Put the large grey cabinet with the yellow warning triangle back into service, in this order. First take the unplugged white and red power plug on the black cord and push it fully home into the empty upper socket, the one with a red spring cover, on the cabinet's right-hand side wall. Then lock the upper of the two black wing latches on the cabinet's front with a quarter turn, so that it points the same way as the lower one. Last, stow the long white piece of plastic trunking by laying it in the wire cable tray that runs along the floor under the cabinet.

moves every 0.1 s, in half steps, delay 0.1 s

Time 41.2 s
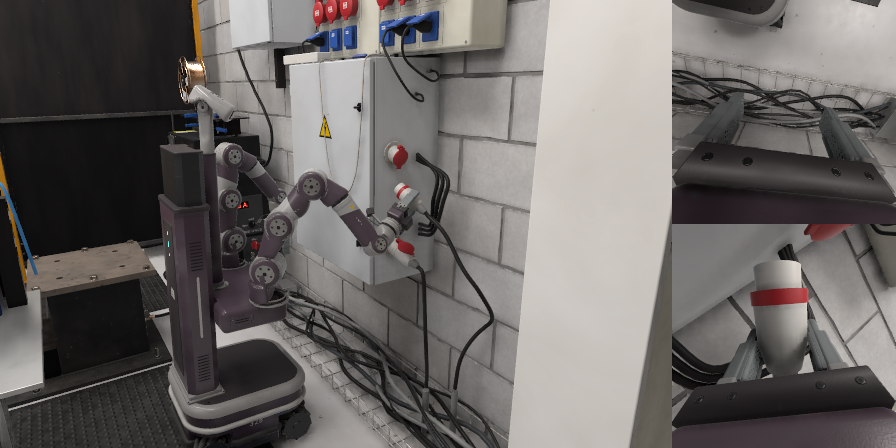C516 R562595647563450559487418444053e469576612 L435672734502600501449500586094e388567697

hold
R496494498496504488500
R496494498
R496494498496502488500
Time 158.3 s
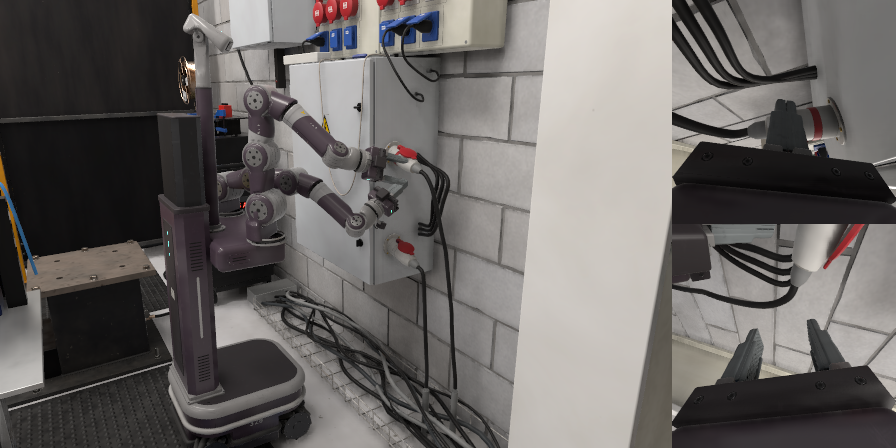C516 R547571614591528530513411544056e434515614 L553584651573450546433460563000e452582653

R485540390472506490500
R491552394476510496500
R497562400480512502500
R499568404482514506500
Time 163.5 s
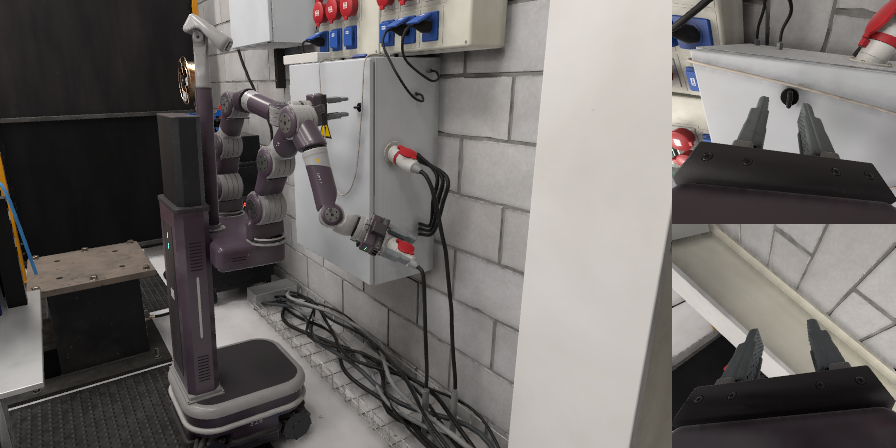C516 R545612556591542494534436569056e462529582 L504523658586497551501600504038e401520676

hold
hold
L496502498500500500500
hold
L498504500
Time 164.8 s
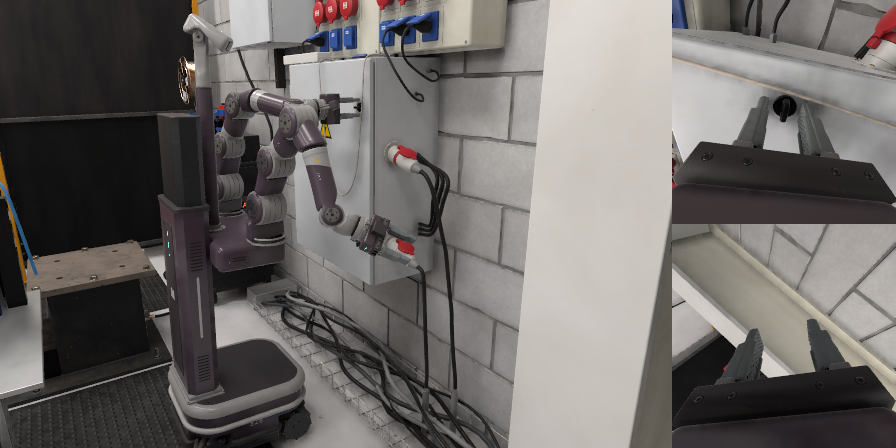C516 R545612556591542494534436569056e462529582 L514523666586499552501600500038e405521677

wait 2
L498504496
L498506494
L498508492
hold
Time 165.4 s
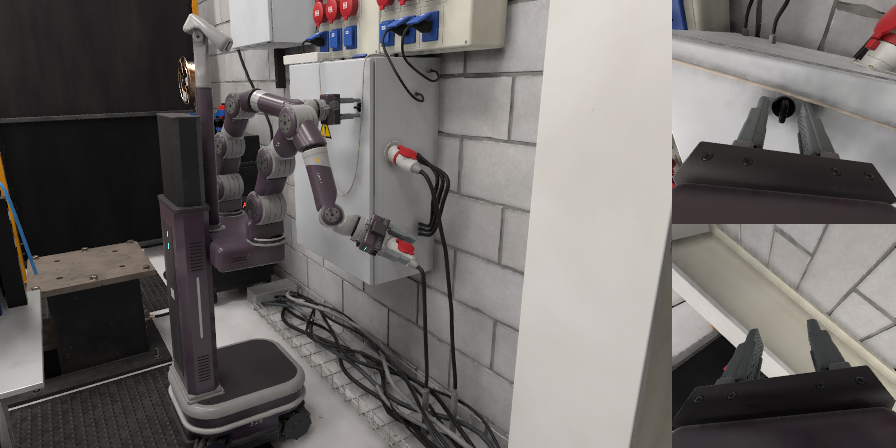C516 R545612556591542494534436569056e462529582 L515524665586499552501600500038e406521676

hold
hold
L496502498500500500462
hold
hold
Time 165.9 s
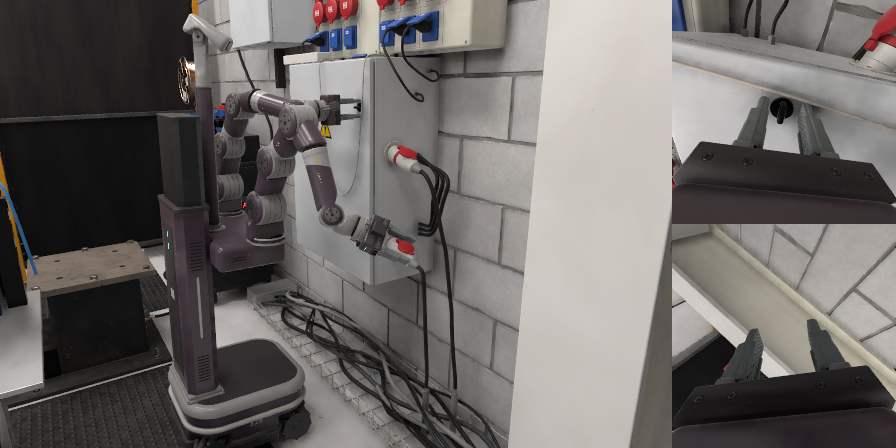C516 R545612556591542494534436569056e462529582 L515524665586499552501600500012e406521676

hold
hold
hold
hold
hold
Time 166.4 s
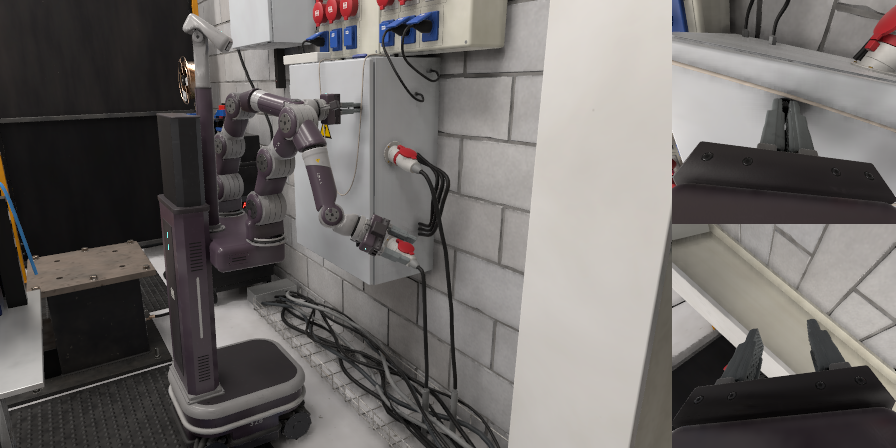C516 R545612556591542494534436569056e462529582 L515523665586499551501600500008e406521676

hold
L496506496526500516500
L496506496552500533500
L496506496564500539500
L496506496564500539500
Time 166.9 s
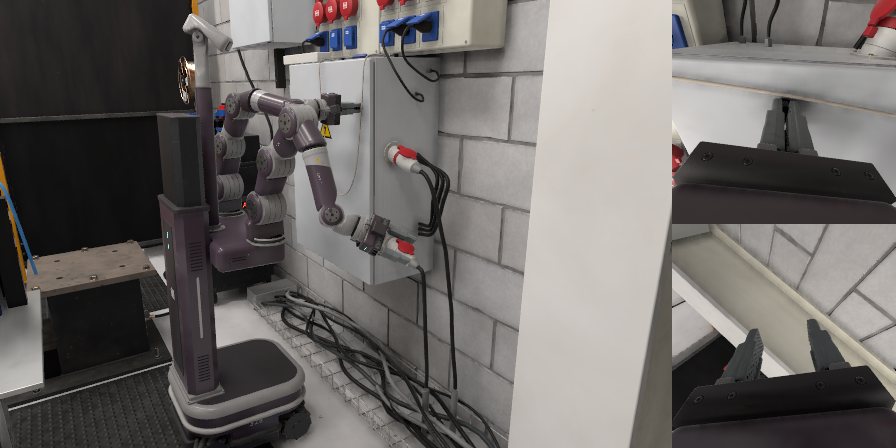C516 R545612556591542494534436569056e462529582 L515523665586499551487596523008e406521676

L496506496566500541500
L496506496566500541500
L496506496566500541500
L496506496564500539500
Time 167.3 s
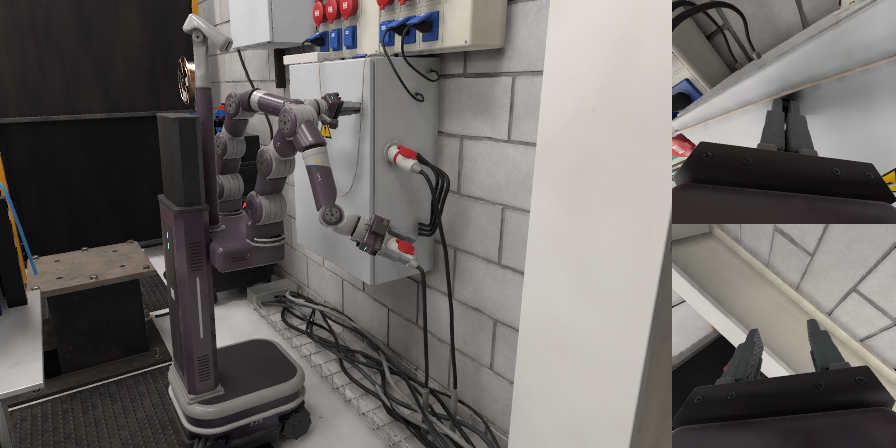C516 R545612556591542494534436569056e462529582 L515524665586500551463569562008e406521676

L496506496564500539500
L496506494566500541500
L496506494566500541500
L496506494560500537500
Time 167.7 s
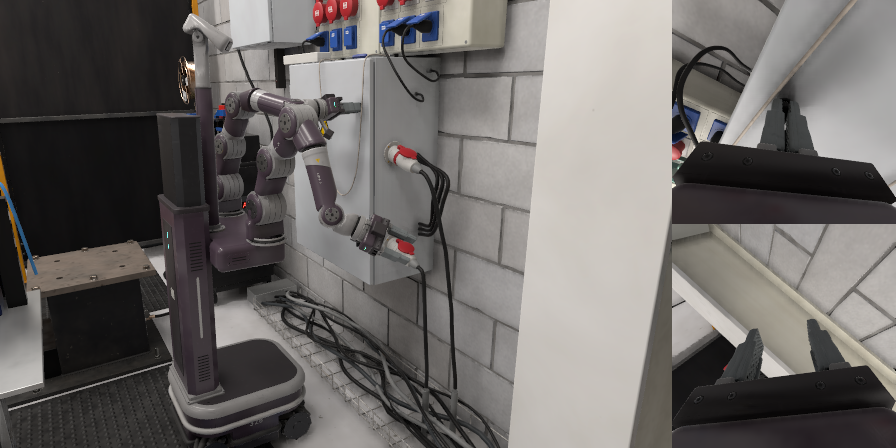C516 R545612556591542494534436569056e462529582 L515524665586500551450522584008e406520676

L496506494540500524500
hold
hold
hold
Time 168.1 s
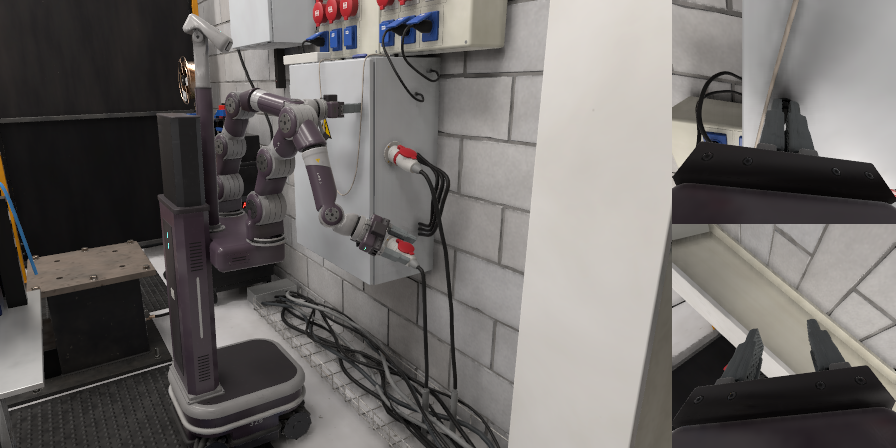C516 R545612556591542494534436569056e462529582 L515524665586500551449498586008e406520676

L496506494502502500520
L496506494498502498500
L496504496498500498500
hold
hold
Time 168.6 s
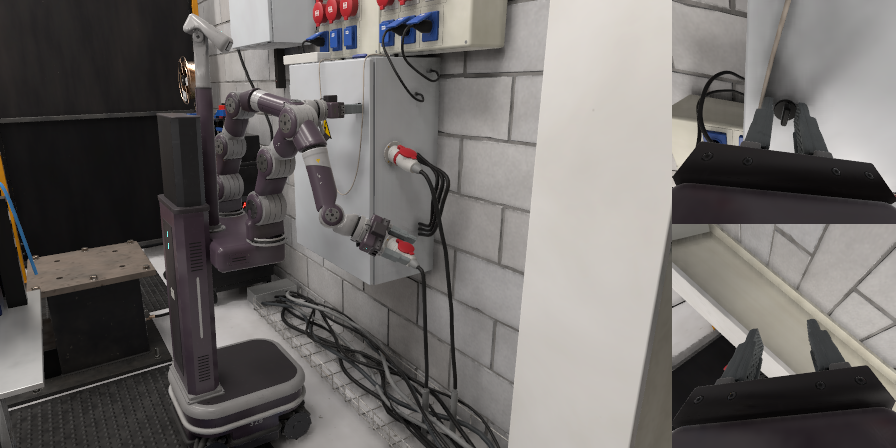C516 R545612556591542494534436569056e462529582 L515524665586500551449501586028e406520676

hold
hold
hold
hold
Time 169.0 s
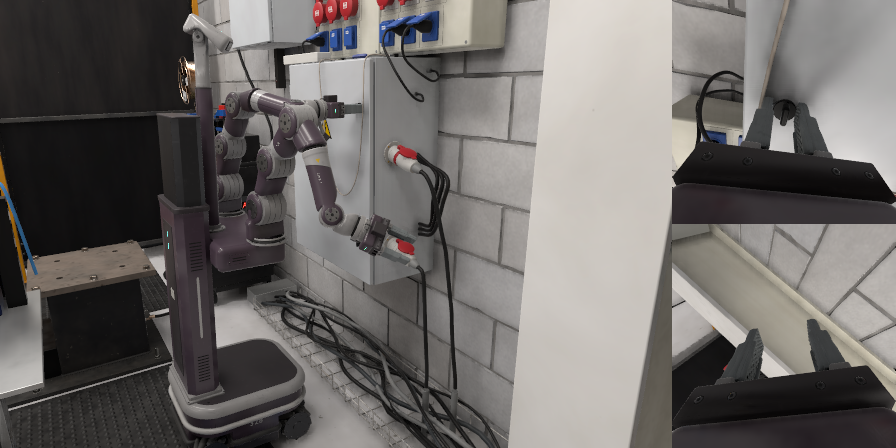C516 R545612556591542494534436569056e462529582 L515524665586500551449500586028e406520676

hold
hold
L462502478
L432496461500500498500
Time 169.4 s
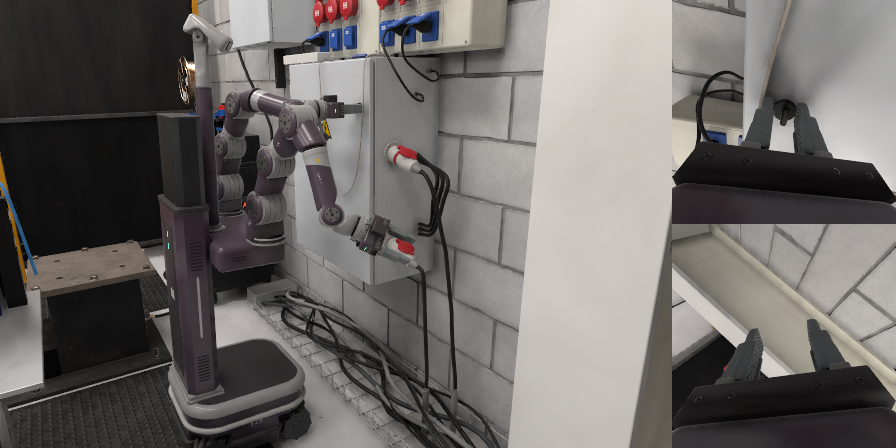C516 R545612556591542494534436569056e462529582 L515524665586500551449500586028e404520676

L430466475502500488500
L452442497502500478500
L474456506502500482500
L488484502
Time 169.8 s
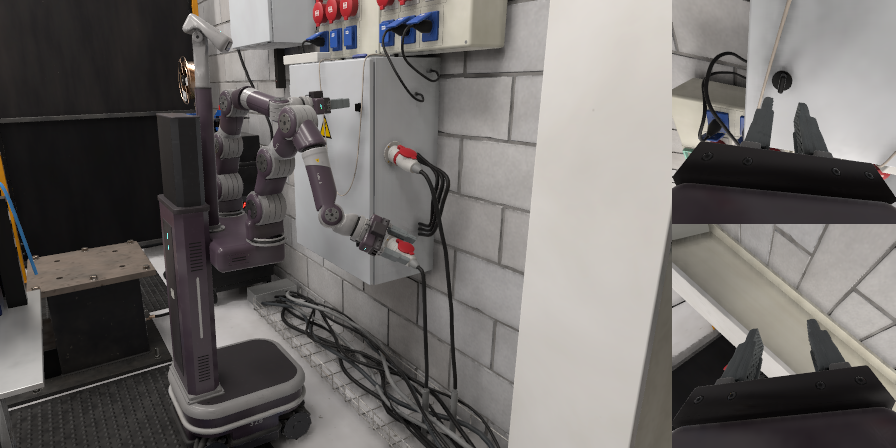C516 R545612556591542494534436569056e462529582 L503516662586491550450505586028e399518679

hold
hold
hold
hold
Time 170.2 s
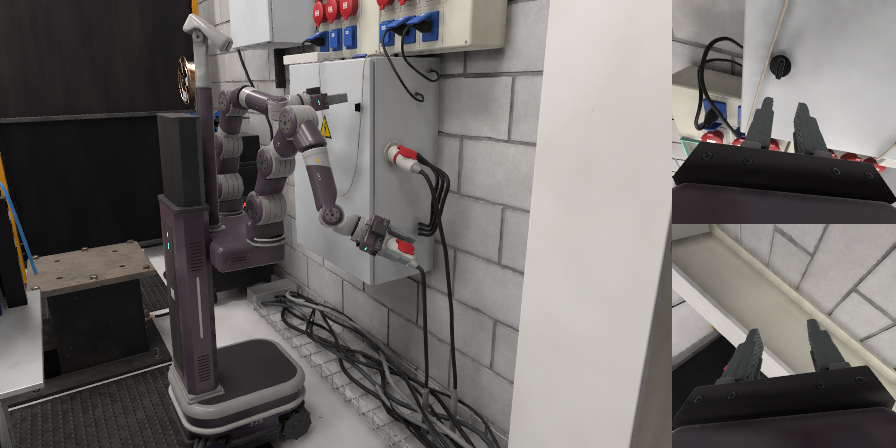C516 R545612556591542494534436569056e462529582 L503515662586489550450505586028e399518679

L492460514502502484540
L488418530504502468540
L482398542506502460535
L478396540508502460500
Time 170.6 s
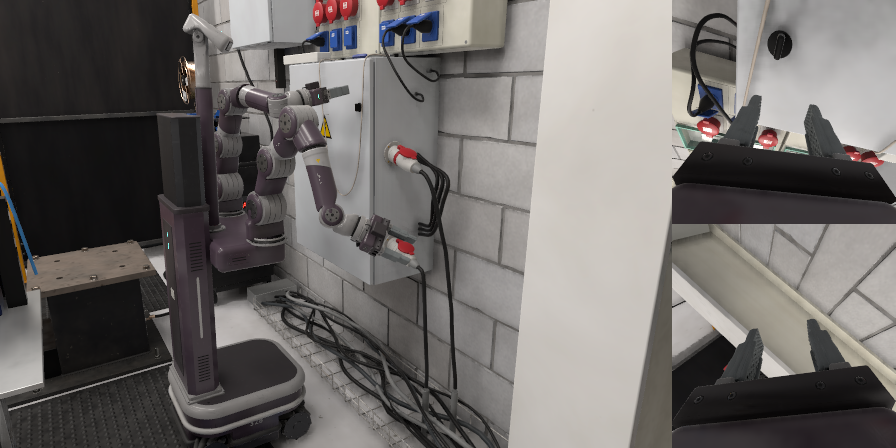C516 R545612556591542494534436569056e462529582 L502504667584477550452511587069e396517683

L474398538512502462500
L468402536514502462500
L462404536516502462500
L460406536518502462500
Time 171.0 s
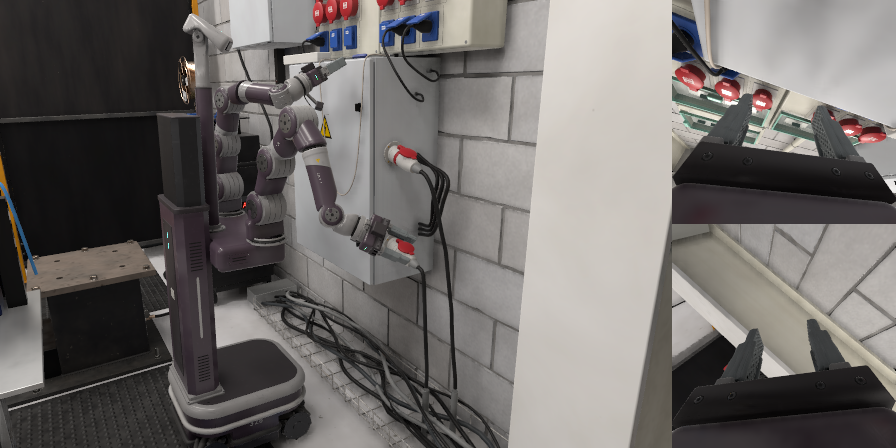C516 R545612556591542494534436569056e462529582 L497483676575452546457517589075e392516689

L456408534522500464500
L454410531524498466500
L450414529526498468500
L446418527528496470500
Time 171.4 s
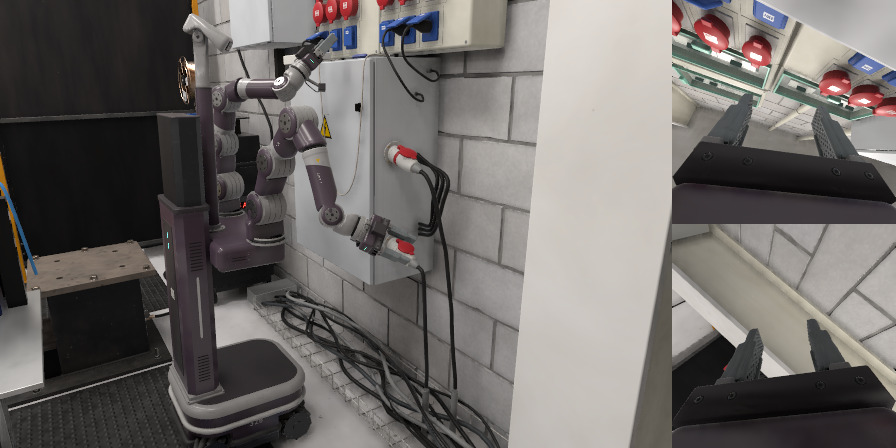C516 R545612556591542494534436569056e462529582 L490464685560429537460514591075e388515693

L444424527530492474500
L444430525532490476500
L444436525532488480500
L444442525532486482500
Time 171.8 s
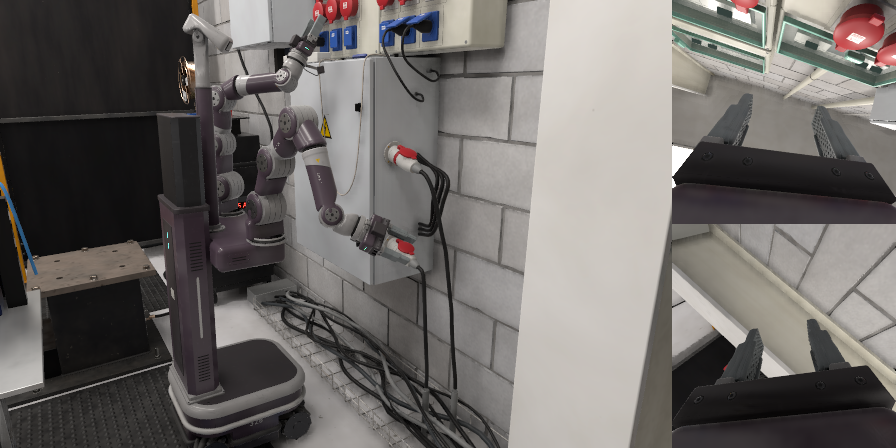C516 R545612556591542494534436569056e462529582 L480448692543413523457502590075e382515696

L446448523532482484500
L448454523532480488500
L452460523530476490500
L454466525528474492500
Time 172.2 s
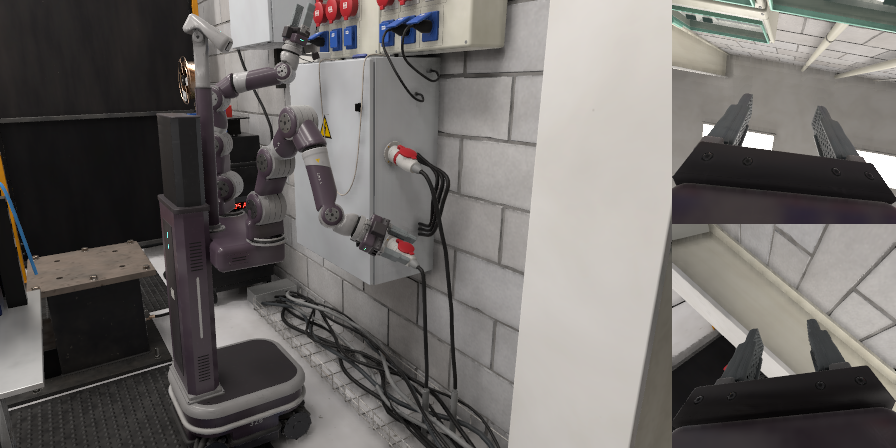C516 R545612556591542494534436569056e462529582 L470437699532405507445487582075e378516695

L458472526528474496500
L460478528526474498500
L462482530524472500500
L466484530524470500500
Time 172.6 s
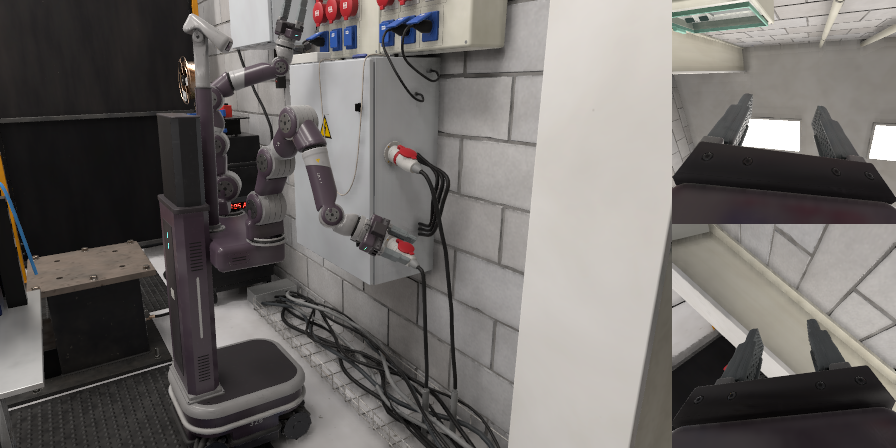C516 R545612556591542494534436569056e462529582 L462431706529405493430474566075e375516692

L470486532524468502500
L472492536522468504500
L474496540520470508500
L476500542520470510500
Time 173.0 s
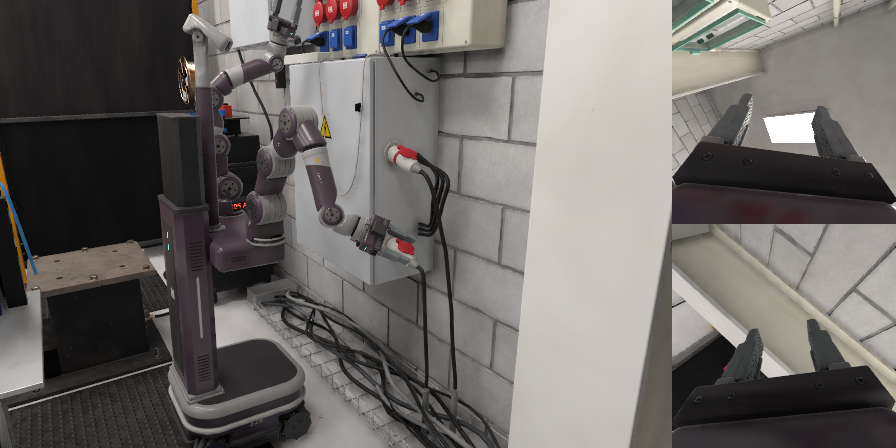C516 R545612556591542494534436569056e462529582 L457429713535408483419461543075e375516689

L476504544518468510500
L475508548518468512500
L475512550516470514500
L477516554514470518500
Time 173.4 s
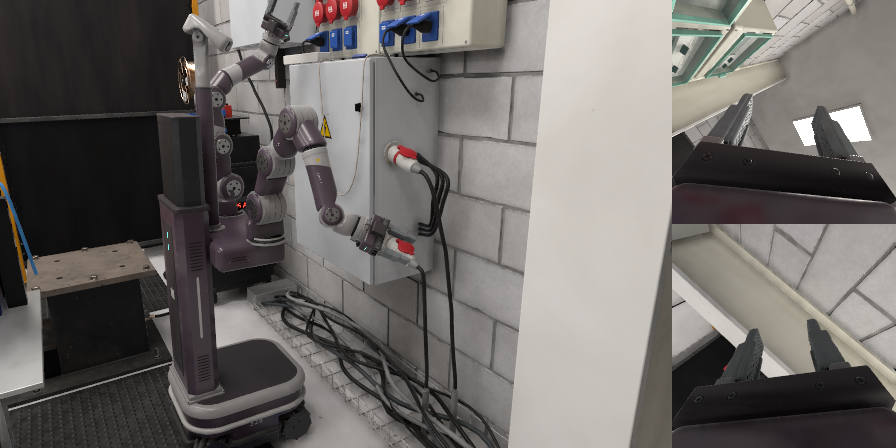C516 R545612556591542494534436569056e462529582 L454430721548415479416449518075e378516686

L475520556512470520500
L473522558508470520500
L473526560506472522500
L473530562504474524500
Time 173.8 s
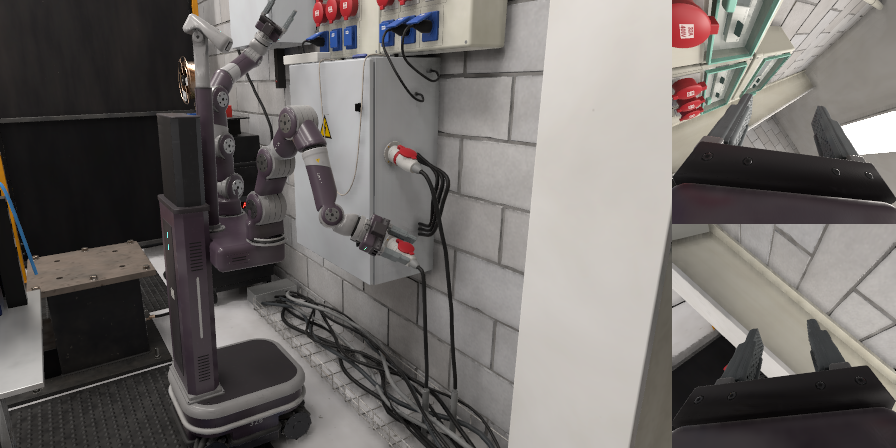C516 R545612556591542494534436569056e462529582 L452434732565425484424435495075e381516685

L471536564500474526500
L471538566498474526500
L469540566496474526500
L469546566492474526500
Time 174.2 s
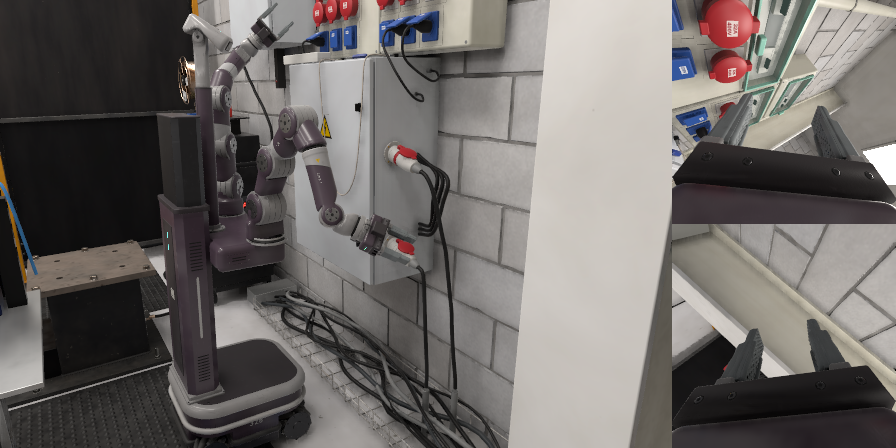C516 R545612556591542494534436569056e462529582 L450442744580440497441421482075e384516685

L467550566488476526500
L465550568486476528500
L463556572484476528500
L461560572482476526500
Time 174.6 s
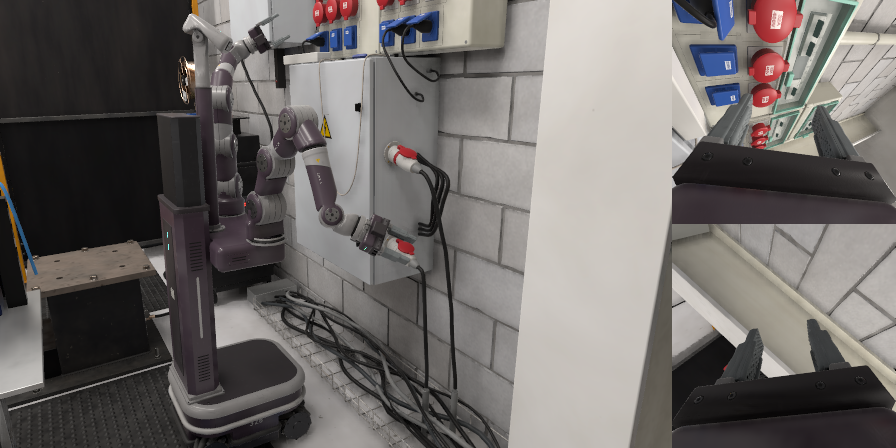C516 R545612556591542494534436569056e462529582 L446452756590459516462410479075e386515686

L461564572480476524500
L461566570480474524500
L463572572478476524500
L467576574476476524500
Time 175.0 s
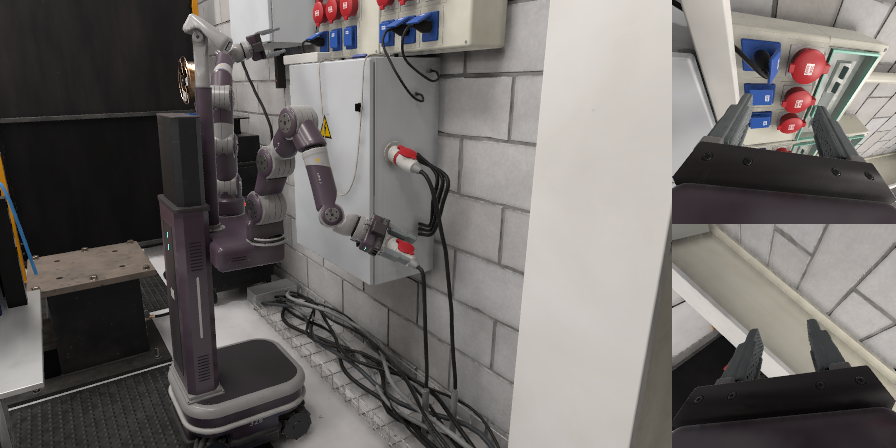C516 R545612556591542494534436569056e462529582 L442465770591479535482403486075e386515688

L467582576476476524500
L469578568478478522500
L476554544484486514500
hold
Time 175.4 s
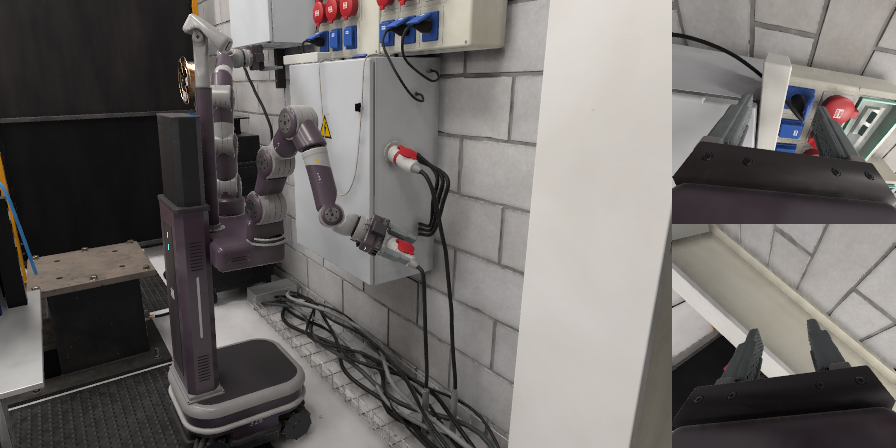C516 R545612557591542494534436569056e462529582 L439479784586499551499400499075e386515691

hold
hold
hold
hold
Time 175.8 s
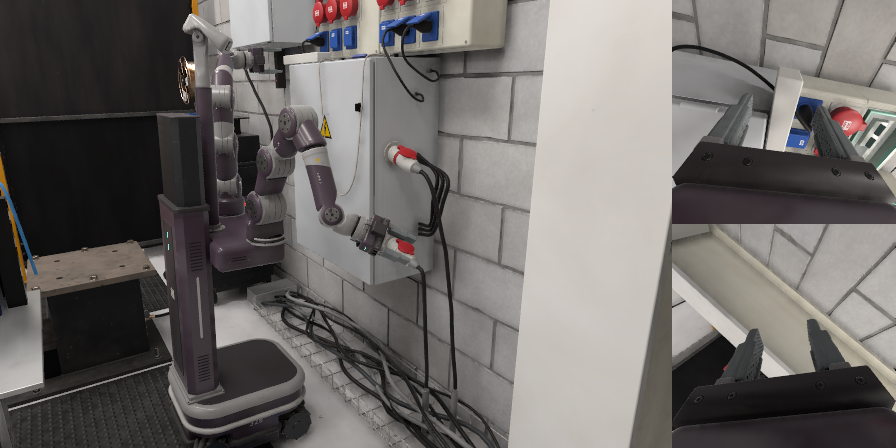C516 R545612556591542494534436569056e462529582 L439480784586501552501400501075e386515691

L484506506
hold
L486506506
hold
hold
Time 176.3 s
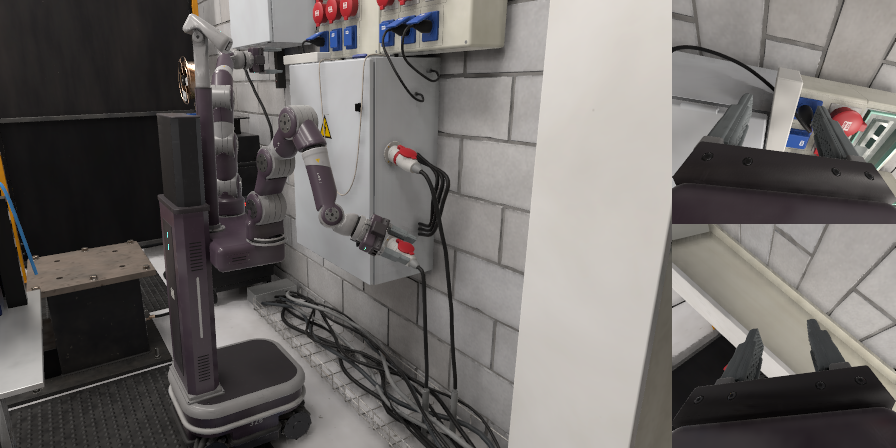C516 R545612556591542494534436569056e462529582 L439480785586501552501400501075e386515691

L510506518
L536506534
L550508541
L550508541
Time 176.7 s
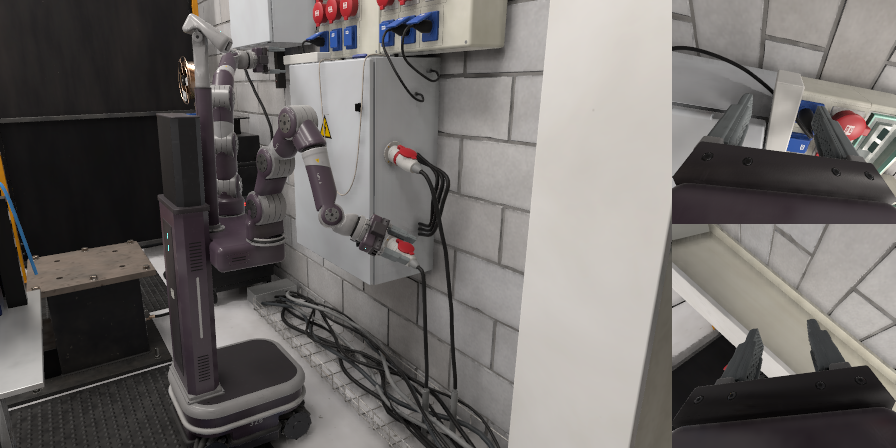C516 R545612556591542494534436569056e462529582 L446480789586501552501400501075e385515696

L548506539500500500500
L544506534
L524506522
hold
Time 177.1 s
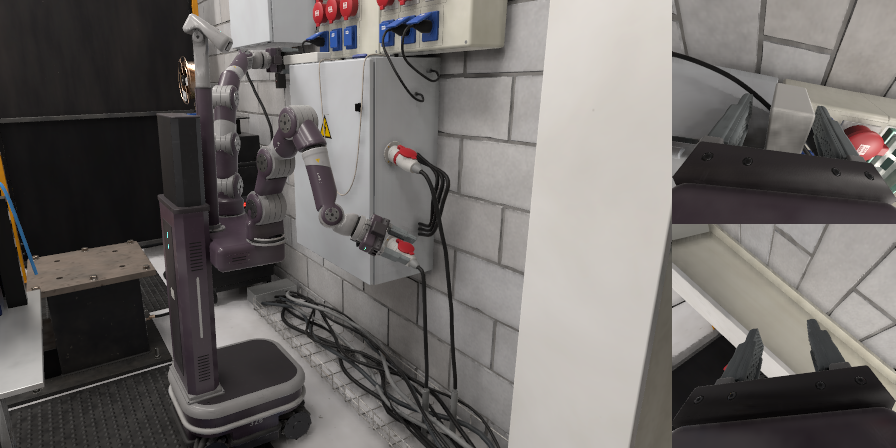C516 R545612557591542494534436569056e462529582 L458481796586502551502400501075e387516704

L488504502
hold
hold
hold
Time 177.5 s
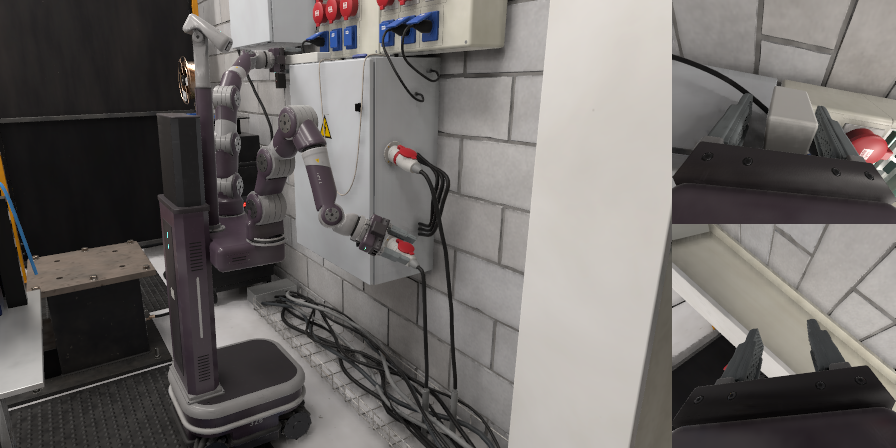C516 R545612556591542494534436569056e462529582 L458480797586501552501400501075e387516705

hold
L488508500498500500460
L488508500498500500460
L488508502498500500460
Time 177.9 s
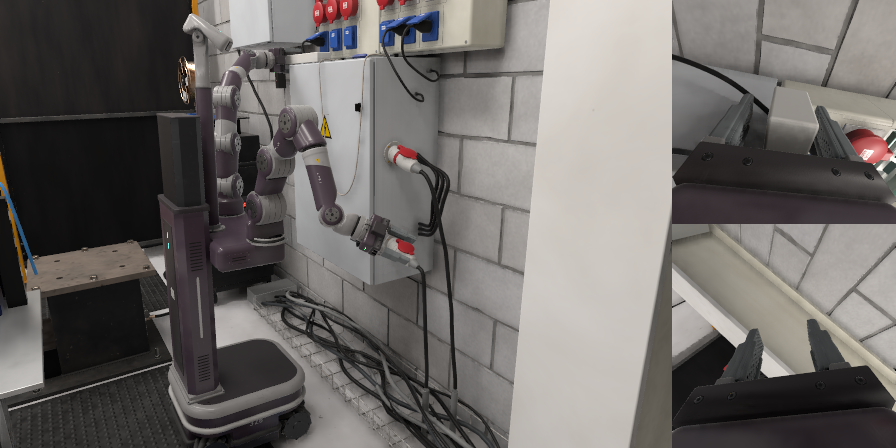C516 R545612556591542494534436569056e462529582 L458480796586501552501400501043e387516704

L488508502500500500460
L488510504500500500490
L488510504498500500490
L488510504498500500490
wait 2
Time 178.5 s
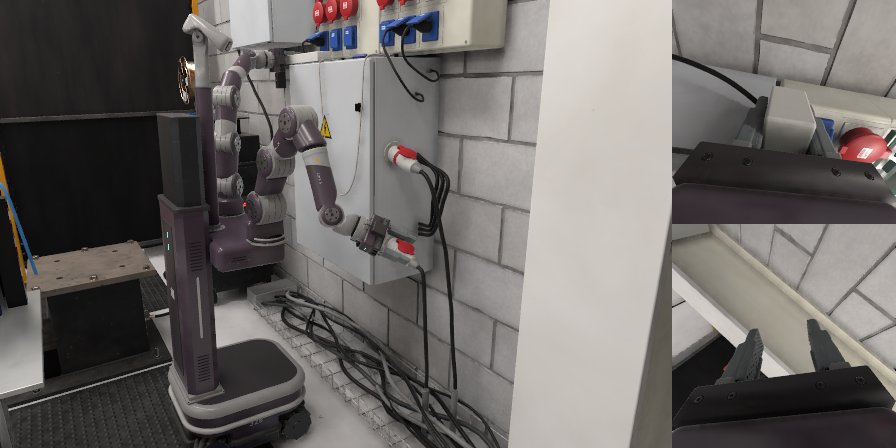C516 R545612556591542494534436569056e462529582 L458480796586501551501400500040e387516704

hold
L476498500
L462486494
L436484483
L414494477
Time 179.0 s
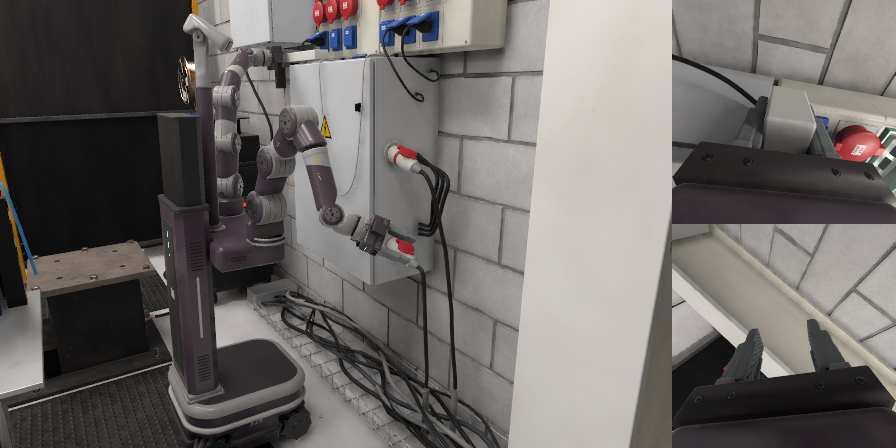C516 R545612557591542494534436569056e462529582 L453477794586501551501400500040e386515704

L400504477
L398508479
L400508481
L406508483
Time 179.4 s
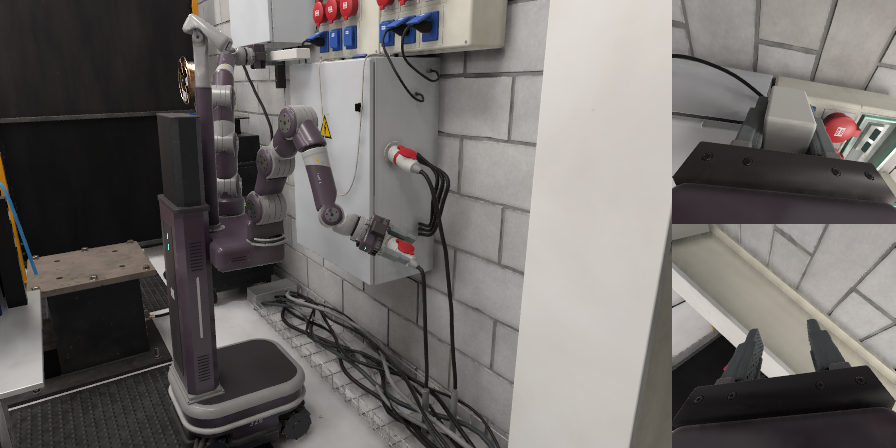C516 R545612556591542494534436569056e462529582 L435476789586500551501400499040e385515698

L436508491
L466508500
hold
L488506502496500498500
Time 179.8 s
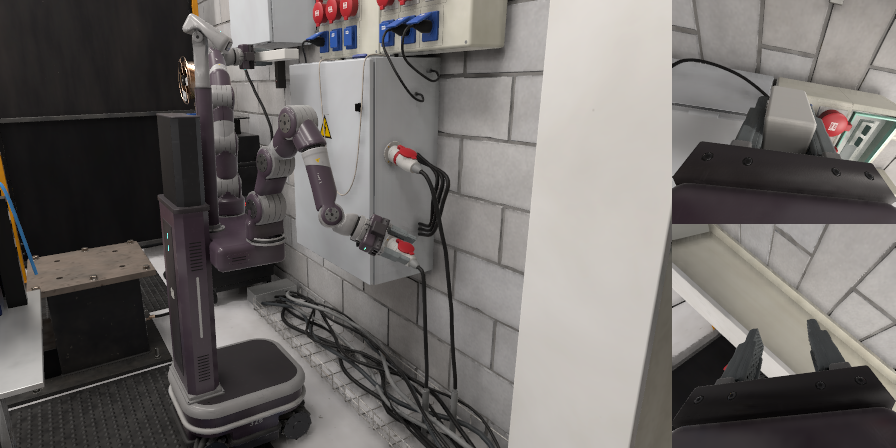C516 R545612557591542494534436569056e462529582 L429477788586501552501400500040e384515698

E502501
L486504502 E517509
E546524
E581543
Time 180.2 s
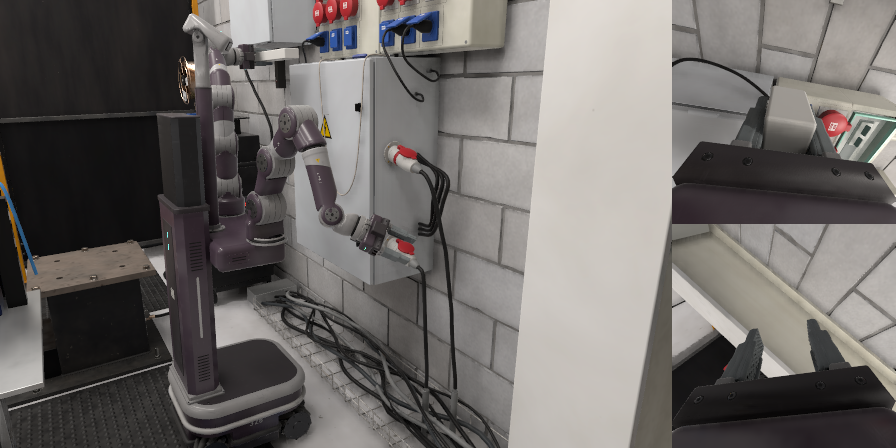C516 R545612557591542494534436569056e462529582 L429477788586501551501400500040e384515698

E611559
E629568
E630569
L486506502496500498500 E615561
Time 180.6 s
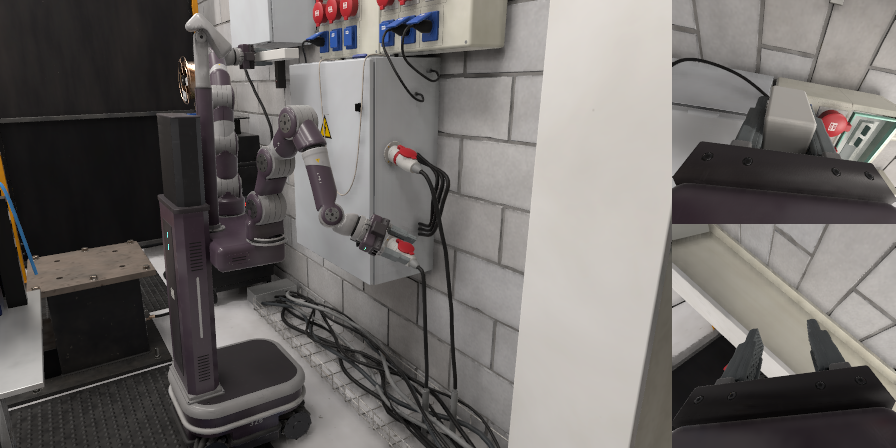C516 R545612557591542494534436569056e462529582 L429477788586501551501400500040e384515698

E585545
hold
hold
hold
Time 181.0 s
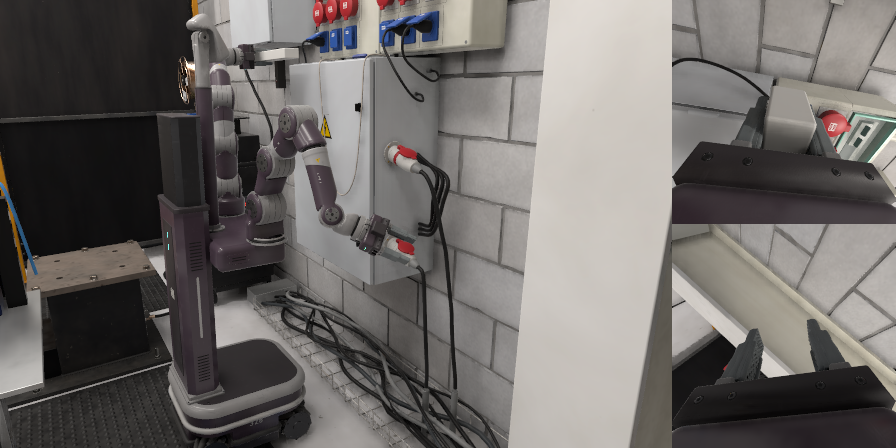C516 R545612557591542494534436569056e462529582 L429477788586501551501400500040e384515698

hold
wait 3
R498502494
R498506494e526510517 L486510502
R496512495e526516517 L487518500
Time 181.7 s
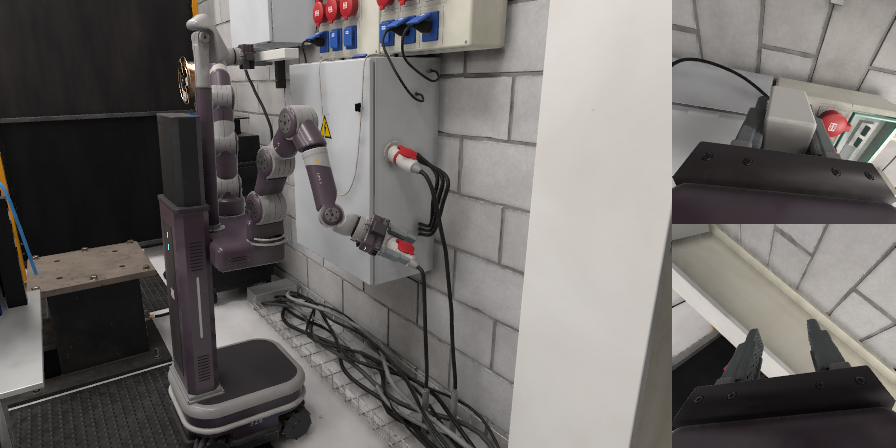C516 R545612556591542494534436569056e462529582 L429477788586501551501400500040e384515698

R496520495e524526519 L487526500e499522530
R498526494e526532517 L487530503e499526533
R498532494e526538517 L487538503e498534534
R496538495e526542515 L487544503e499540533
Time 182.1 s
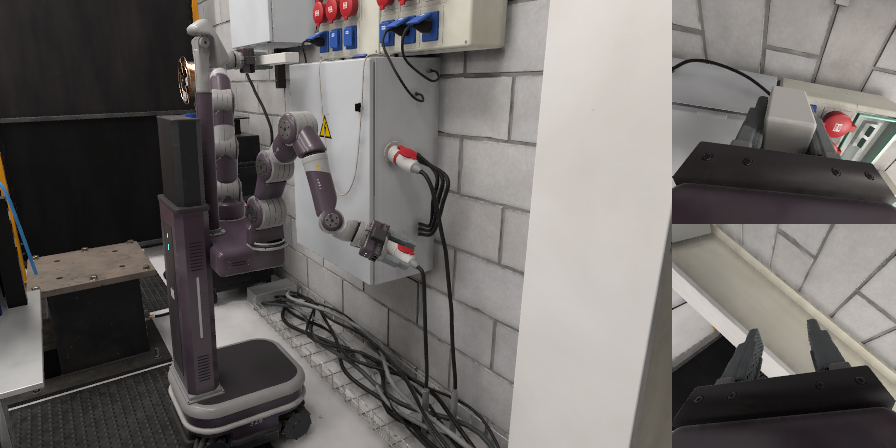C516 R545618556591542494534436569056e462535582 L429482788586501551501400500040e384520698

R498546494e527548513 L487550500e499544527
R498552494e530552511 L487556500e500544524
R499552496e530552511 L487556500e500544524
R497548497e529548512 L489552502e498544528
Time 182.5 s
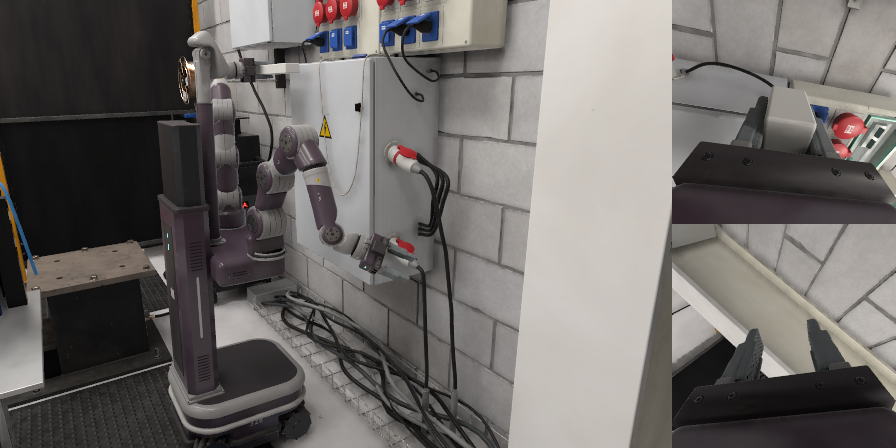C516 R545628556591542494534436569056e463544582 L429492787586501551501400500040e385529697

R496542495e526546515 L487548503e498544531
R496540495e524546516 L489546502e498544531
R498542494e524546516 L487546500e498544531
R498544494e524548516 L487548500e498544528
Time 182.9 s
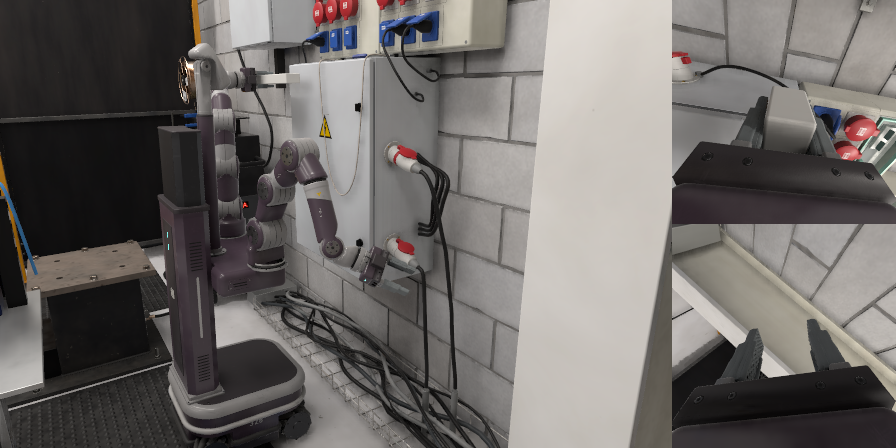C516 R545637557591542494534436569056e463553582 L429501787586501551501400500040e385538697

R498542494e523546514 L489546502e498544531
R497542497e523546514 L489546502e498544531
R497546497e525548513 L489550502e498544528
R499544496e523546514 L489548502e498544528
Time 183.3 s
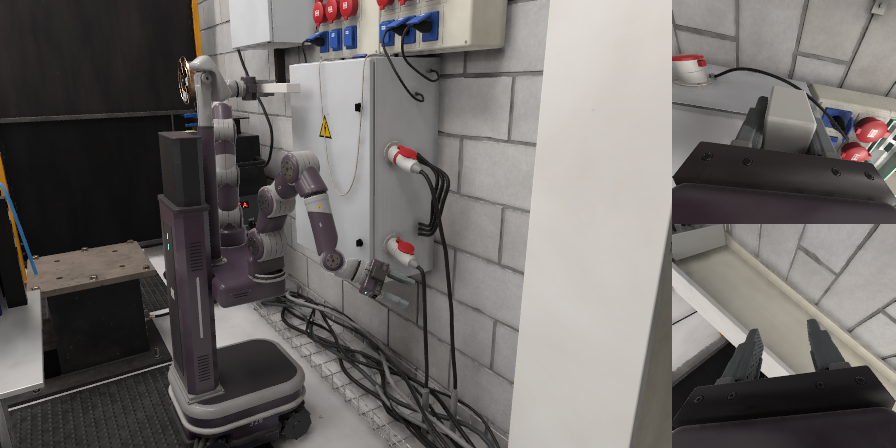C516 R545646557591542494534436569056e463562582 L429510787586501551501400500040e385547697

R498542494e523544514 L489546502e498544528
R496540495e522544516 L487544500e498542528
R496540495e522544513 L487546500e498542528
R497540497e523544514 L489546502e498542528
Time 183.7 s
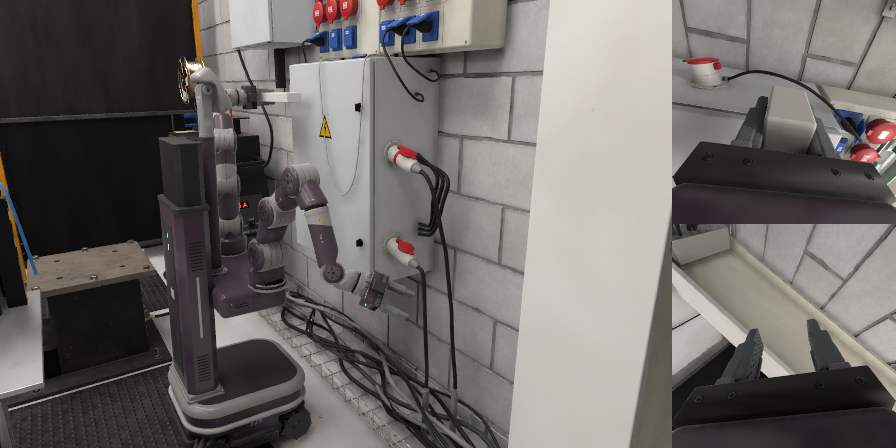C516 R545654556591542494534436569056e463571582 L429519787586501551501400501040e385556697

R497542497e522544513 L490546501e498542528
R499542496e522544513 L490546501e499542527
R497542497e522546513 L489546502e498542528
R497542497e522544513 L489546502e498542528
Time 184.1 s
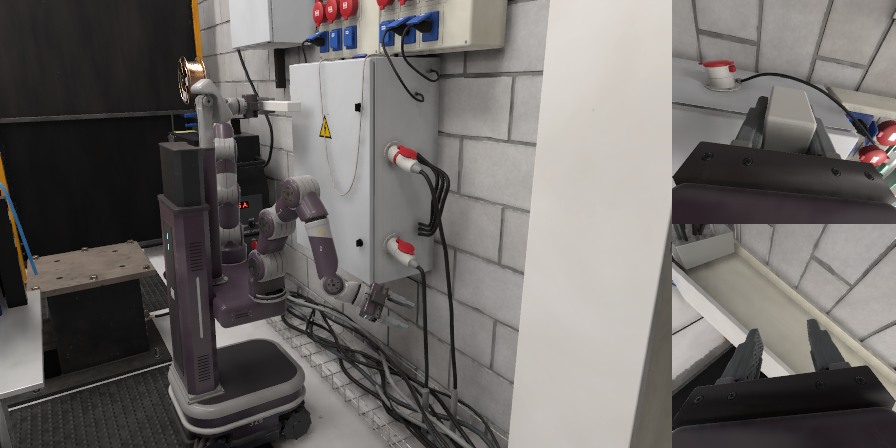C516 R545663556591542494534436569056e464579582 L429527787586501551501400501040e385564697

R497542497e522544513 L489546502e499542527
R499542496e522544513 L490544501e498542525
R499536496e519542513 L490540501e498542528
R497540497e520544511 L490544501e498542525
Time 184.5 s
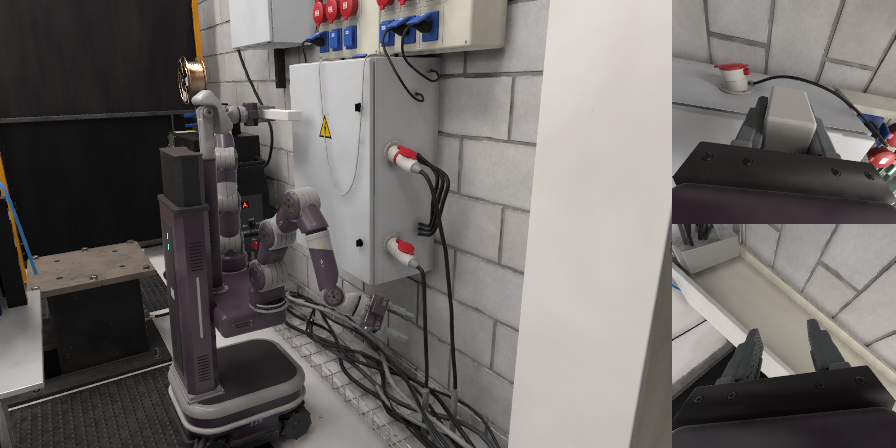C516 R545671556591542494534436569056e464588582 L429536787586501551501400501040e385573697

R497542497e520544511 L490546501e498542525
R497542497e519544513 L490546501e498542525
R497540497e519542513 L490544501e498542528
R497540497e519544513 L490546501e498542525
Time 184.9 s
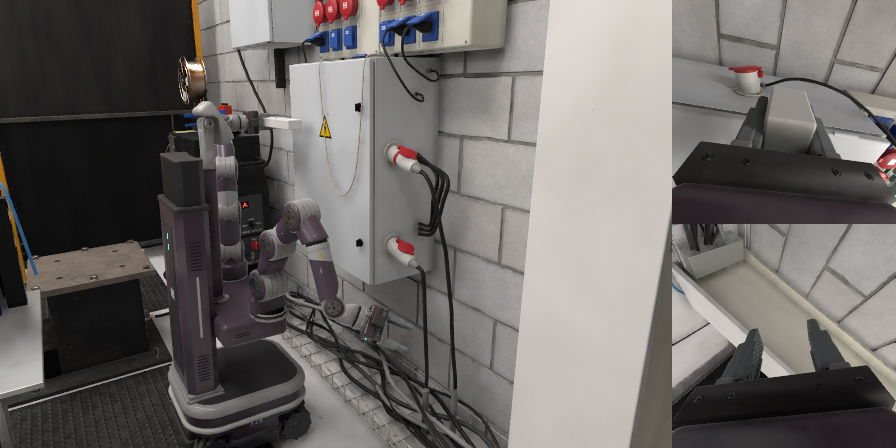C516 R545680556591542494534436569056e464596582 L429544787586501551501400501040e385581697

R497540497e519544513 L490544501e499542527
R499540496e519544513 L490544501e499542527
R497542497e519544510 L490544501e499542527
R497544497e519546510 L490546501e500542524
